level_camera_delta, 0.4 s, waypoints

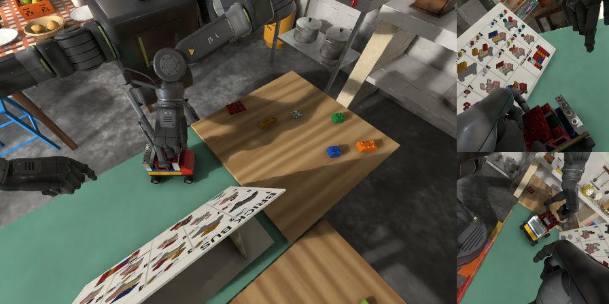R -381 479 219, 0 100 0, 90 0 44, 51, tips 15 1 124, 15 92 125, 6 43 74, -10 40 66, -22 39 59. L -162 489 319, -7 100 -1, -1 1 100, 32, tips 16 -15 107, 15 -81 109, 6 -44 66, -10 -42 59, -21 -40 53. Base. Camera 592, 0 84 55, 100 1 0

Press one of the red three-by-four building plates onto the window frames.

R501501498500500500500t500500500i500501500m500500500r500500500l501500499 L502504500501500499485t499497501i500505501m500500500r500500500l500499500 B500500500
